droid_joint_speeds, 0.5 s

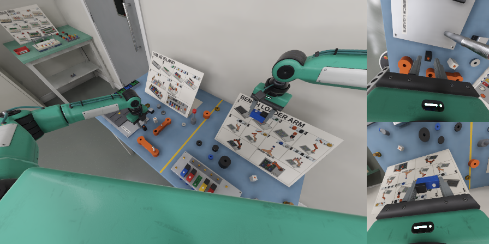R joints 113 50 -118 114 101 -78 -84, 516 -250 287, -5 -3 -100, 60 80 -5, 56. L joints 58 54 -80 99 69 -77 108, 551 315 61, 0 0 -100, 88 -48 0, 34. Torso joints 752. Base. Camera 128 10 714, 58 8 -81, 14 -99 0

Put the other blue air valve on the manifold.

[-0.24, -0.31, -0.05, 0.46, -0.37, 0.27, -0.44, 0.59, 0.00, 0.00, 0.00, 0.00, 0.00, 0.00, 0.00, 0.69, 0.000, 0.000, 0.000, 0.000]
